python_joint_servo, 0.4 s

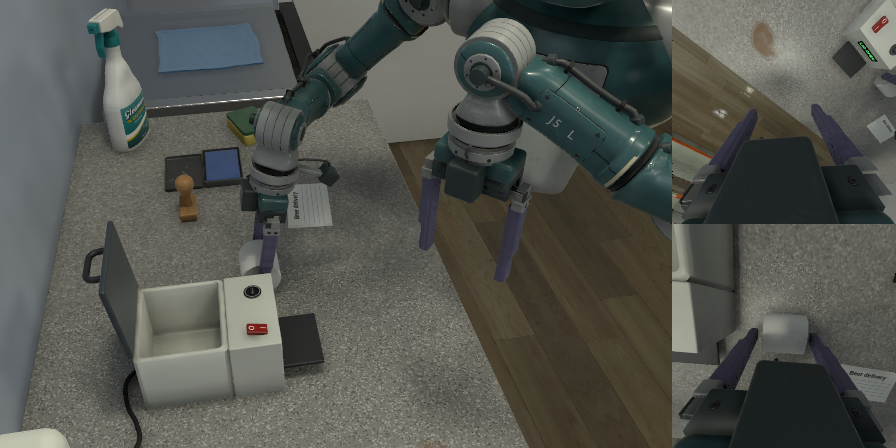R joints -9 42 0 119 34 -98 63, 261 -332 958, 12 -12 -98, -71 -71 0, 76. L joints 78 5 -65 97 80 -115 87, 295 -2 1156, 0 0 -100, 0 -100 0, 80. Torso joints 712. Camera 838 197 1647, -64 -44 -63, -56 83 0
right.servo_j([-0.150, 0.740, -0.002, 2.070, 0.592, -1.712, 1.095])
right.gripper.move(0.076)
left.servo_j([1.367, 0.094, -1.127, 1.691, 1.402, -2.009, 1.513])
left.gripper.move(0.080)
torso.move(0.712)

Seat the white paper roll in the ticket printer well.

right.servo_j([-0.158, 0.723, -0.026, 2.009, 0.560, -1.644, 1.073])
